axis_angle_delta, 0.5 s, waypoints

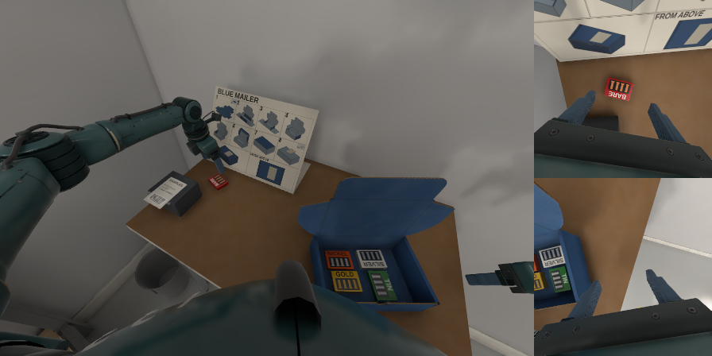R 301 -457 121, 27 3 -96, 10 -99 0, 78. L 615 250 113, 12 -12 -99, -65 -76 1, 92. Base. Camera 110 8 574, 70 7 -71, 10 -99 0

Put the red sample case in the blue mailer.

right position: 0.0 0.0 0.0
left position: 0.7 0.3 -5.6; rotation: 0.28 -0.09 -0.95 1.3
base: 0.0 0.0 0.0
